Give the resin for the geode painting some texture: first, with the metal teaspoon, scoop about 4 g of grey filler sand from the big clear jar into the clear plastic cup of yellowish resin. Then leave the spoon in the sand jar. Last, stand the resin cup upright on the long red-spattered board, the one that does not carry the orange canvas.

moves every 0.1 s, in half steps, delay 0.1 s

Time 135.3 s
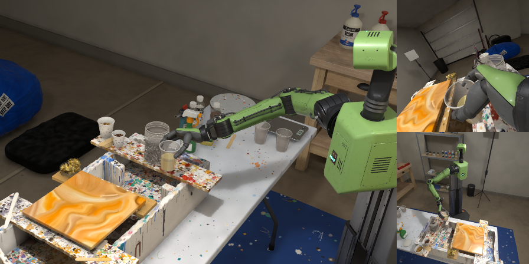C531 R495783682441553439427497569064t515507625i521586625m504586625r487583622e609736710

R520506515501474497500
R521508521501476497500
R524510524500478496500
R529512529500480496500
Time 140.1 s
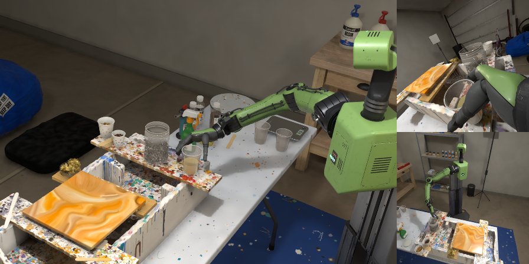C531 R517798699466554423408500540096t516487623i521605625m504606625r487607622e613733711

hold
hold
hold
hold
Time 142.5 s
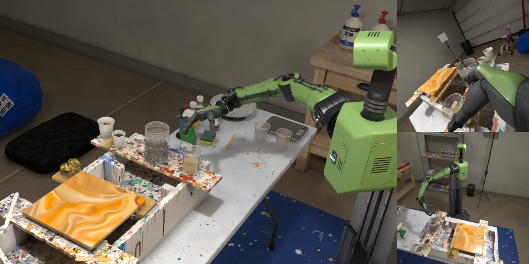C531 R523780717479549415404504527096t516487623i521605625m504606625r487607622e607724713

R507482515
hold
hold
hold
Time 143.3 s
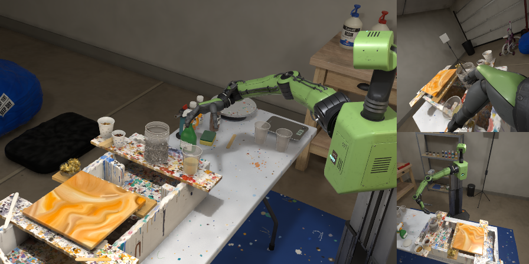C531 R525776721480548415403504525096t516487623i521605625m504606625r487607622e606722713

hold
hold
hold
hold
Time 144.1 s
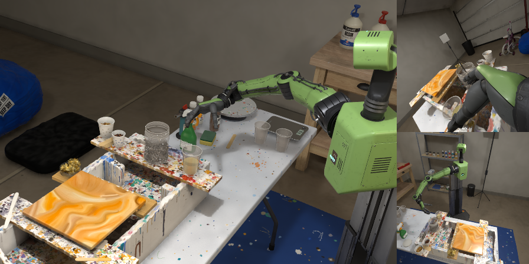C531 R525776721480548415403504525096t516487623i521605625m504606625r487607622e606722713

hold
hold
hold
hold
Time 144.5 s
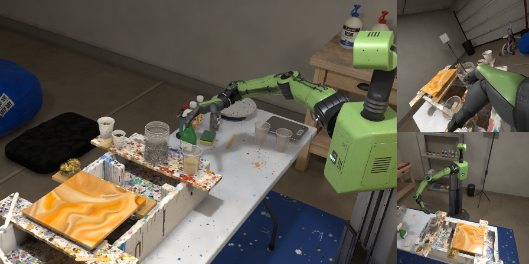C531 R525776721480548415403504525096t516487623i521605625m504606625r487607622e606722713

done
